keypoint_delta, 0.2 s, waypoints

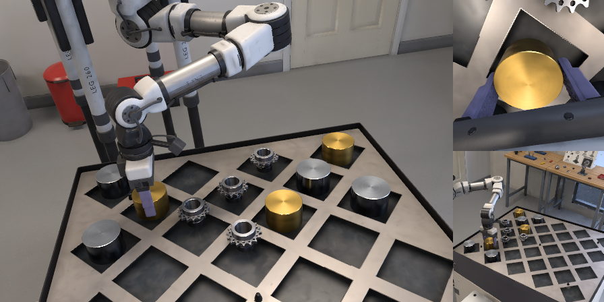R -218 639 601, 2 99 -12, 15 -12 -98, 75. Base. Camera 676, -5 65 76, 100 8 0

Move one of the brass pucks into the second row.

R499493502502499490499501510 B500500500
